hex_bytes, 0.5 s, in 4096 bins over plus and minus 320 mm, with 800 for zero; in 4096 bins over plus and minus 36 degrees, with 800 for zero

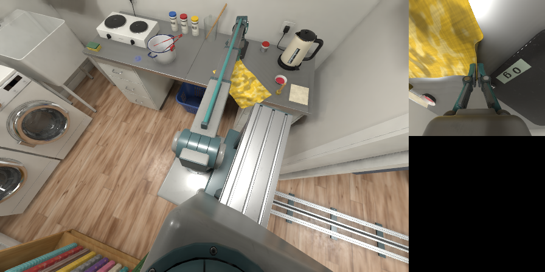R 266 793 976, 8 96 -27, -27 28 92, 2. Base. Camera 825, 0 93 36, 100 0 0

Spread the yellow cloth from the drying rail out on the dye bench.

9DA9627B37A7794630FFF800800800
